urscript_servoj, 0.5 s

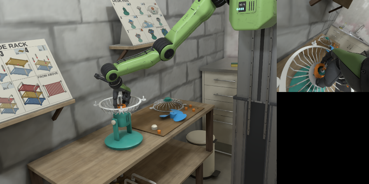R joints 33 28 43 -108 151, 423 -496 205, 5 -13 -99, -99 -17 -3, 51, tips 16 13 124, 24 80 126, 5 79 126, -10 43 56. Torso joints 942. Base. Camera 1187 446 613, -66 -70 -27, -71 70 -7
servoj([0.5783, 0.4949, 0.7584, -1.8844, 2.6341])
rq_move(119)
set_thumb([0.016, 0.013, 0.124])
set_index([0.024, 0.080, 0.126])
set_middle([0.005, 0.079, 0.126])
set_ring([-0.010, 0.043, 0.056])
set_torso([0.942])
set_base([0.000, 0.000, 0.0000])

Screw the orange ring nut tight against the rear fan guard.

servoj([0.3168, 0.5506, 1.1864, -1.7896, 1.9547])
rq_move(71)
set_thumb([0.016, 0.005, 0.124])
set_index([0.024, 0.089, 0.126])
set_middle([0.006, 0.089, 0.125])
set_ring([-0.010, 0.041, 0.062])
set_base([0.000, 0.000, -0.0002])
